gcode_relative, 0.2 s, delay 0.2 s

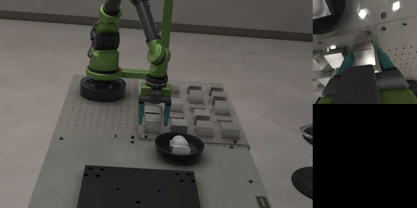R 298 179 35, 0 0 -100, 0 -100 0, 70. Camera 1815 90 733, -92 6 -39, 3 100 8

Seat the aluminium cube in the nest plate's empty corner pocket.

G91 G1 X-0.1 Y-0.1 Z23.4
